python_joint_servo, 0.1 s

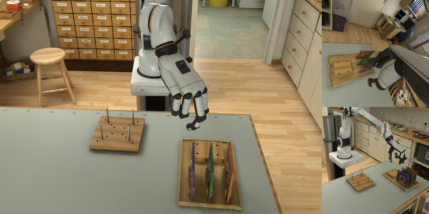R joints -2 17 88 10 56 -67, 697 106 220, 1 -7 -100, 76 65 -4, 55, tips 22 28 177, 34 103 178, 9 104 178, -14 57 94, -30 55 85. Torso joints 455. Base. Camera 1461 37 772, -83 0 -56, 0 100 1
arm.servo_j([-0.039, 0.292, 1.533, 0.177, 0.979, -1.161])
arm.gripper.move(0.055)
arm.move_thumb(0.022, 0.028, 0.177)
arm.move_index(0.034, 0.103, 0.178)
arm.move_middle(0.009, 0.104, 0.178)
arm.move_ring(-0.014, 0.057, 0.094)
arm.move_little(-0.030, 0.055, 0.085)
torso.move(0.455)
base.move(0.000, 0.000, 0.000)

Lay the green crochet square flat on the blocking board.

arm.servo_j([-0.037, 0.358, 1.458, 0.246, 1.044, -1.340])
arm.gripper.move(0.035)
arm.move_thumb(0.022, 0.038, 0.175)
arm.move_index(0.033, 0.097, 0.178)
arm.move_middle(0.009, 0.097, 0.177)
arm.move_ring(-0.014, 0.057, 0.091)
arm.move_little(-0.030, 0.056, 0.083)
